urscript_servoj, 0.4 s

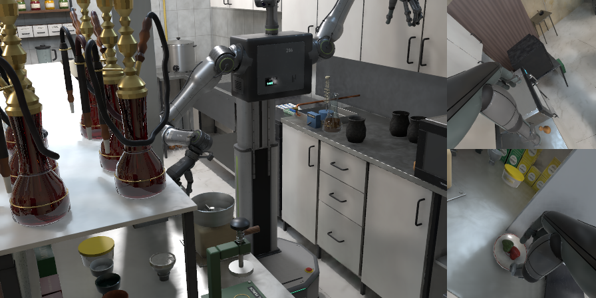R joints -16 44 122 3 -102 92, 344 -608 949, 1 -5 -100, 13 -99 5, 31, tips 18 22 148, 18 90 149, 7 52 88, -12 48 78, -26 47 71. L joints 21 144 114 132 -55 25, 444 406 1588, 0 0 -100, -100 0 0, 114, tips 18 13 147, 25 -124 148, 5 -124 149, -15 -125 145, -33 -123 122. Torso joints 922. Camera 2057 -1170 1775, -86 39 -33, 42 91 -3
servoj([-0.2803, 0.7692, 2.1250, 0.0539, -1.7781, 1.6144]) # right
rq_move(187) # right
set_thumb([0.018, 0.022, 0.148]) # right
set_index([0.018, 0.090, 0.149]) # right
set_middle([0.007, 0.052, 0.088]) # right
set_ring([-0.012, 0.048, 0.078]) # right
set_little([-0.026, 0.047, 0.071]) # right
servoj([0.3689, 2.5064, 1.9978, 2.3116, -0.9678, 0.4367]) # left
rq_move(0) # left
set_thumb([0.018, 0.013, 0.147]) # left
set_index([0.025, -0.124, 0.148]) # left
set_middle([0.005, -0.124, 0.149]) # left
set_ring([-0.015, -0.125, 0.145]) # left
set_little([-0.033, -0.123, 0.122]) # left
set_torso([0.922])

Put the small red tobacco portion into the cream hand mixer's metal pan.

servoj([-0.2753, 0.7602, 2.1063, 0.0424, -1.7871, 1.6289]) # right
rq_move(189) # right
set_thumb([0.018, 0.023, 0.148]) # right
set_index([0.018, 0.088, 0.149]) # right
set_middle([0.008, 0.052, 0.088]) # right
set_little([-0.025, 0.047, 0.070]) # right
